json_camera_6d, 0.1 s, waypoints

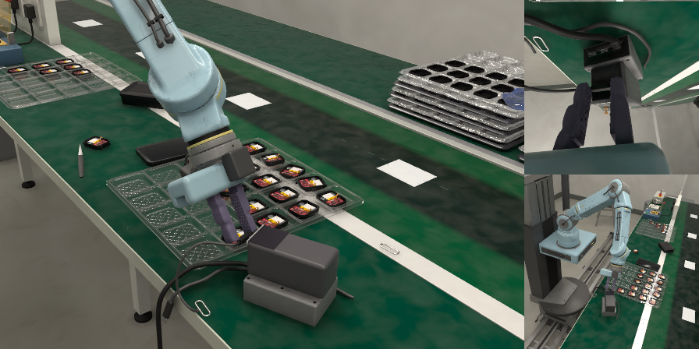R -23 65 748, 37 93 6, 65 -31 69, 22. Camera 484, 2 -88 -47
{"arm": {"position": [-0.023, 0.065, 0.748], "rotation": [-0.664, 0.216, 0.716, 0.651, -0.306, 0.695], "gripper": 0.022}}

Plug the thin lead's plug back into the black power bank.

{"arm": {"position": [-0.019, 0.067, 0.747], "rotation": [-0.676, 0.178, 0.715, 0.649, -0.316, 0.692], "gripper": 0.012}}
